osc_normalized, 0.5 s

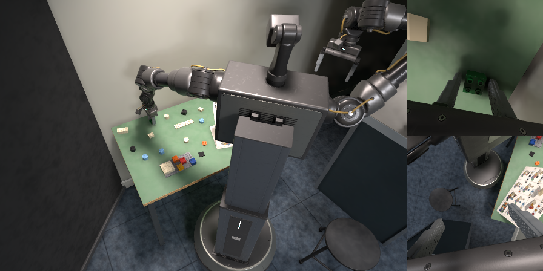R 267 -216 1377, -21 6 -98, 30 95 0, 110. L 355 675 760, 0 0 -100, 63 77 0, 45. Base. Camera -725 38 2022, 63 17 -76, 27 -96 1

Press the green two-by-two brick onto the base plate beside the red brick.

[0.000, 0.000, 0.000, 0.000, 0.000, 0.000, -1.00, 0.001, -0.001, 0.003, -0.005, 0.000, 0.000, 1.00, 0.000, 0.000, 0.000]
